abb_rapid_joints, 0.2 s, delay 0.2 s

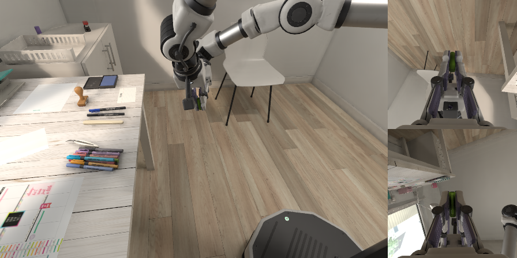R joints 93 -14 38 58 -92 -119, 593 64 885, -53 74 -42, -85 -49 19, 9. L joints 129 -12 95 59 -40 -96, 594 74 916, 7 -46 -89, 85 49 -19, 13. Torso joints 633. Camera 314 480 1234, 43 -60 -67, -80 -60 2
T_ROB_R: MoveAbsJ [93.2,-13.6,37.8,57.9,-92.3,-118.6], vmax, fine, tool0;
T_ROB_R: g_MoveTo 9.3;
T_ROB_L: MoveAbsJ [129.3,-11.5,95.2,58.5,-40.1,-96.4], vmax, fine, tool0;
T_ROB_L: g_MoveTo 13.0;
Set_torso [632.7];

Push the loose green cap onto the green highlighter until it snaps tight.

T_ROB_R: MoveAbsJ [93.2,-13.6,37.9,58.0,-92.3,-118.7], vmax, fine, tool0;
T_ROB_R: g_MoveTo 0.0;
T_ROB_L: MoveAbsJ [129.6,-11.3,95.2,57.9,-40.4,-95.9], vmax, fine, tool0;
T_ROB_L: g_MoveTo 29.8;
